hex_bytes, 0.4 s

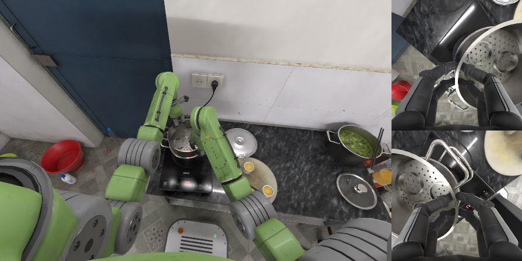R 15 667 348, -5 100 8, 63 9 -77, 0, tips 18 -9 145, 18 5 146, -18 6 145, -18 -8 146. L -98 666 489, 5 100 -5, 63 -7 -78, 0, tips 18 9 146, 18 -6 146, -18 -6 146, -18 9 145. Base. Camera 1663, 0 83 56, 100 0 0

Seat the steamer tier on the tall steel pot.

800800800800800800F937F371985D80D93E89980D93C88C80D6A58A68087FE80C800800800F747FB90B87180D6C389780D6CF88A80D9588A4800800800
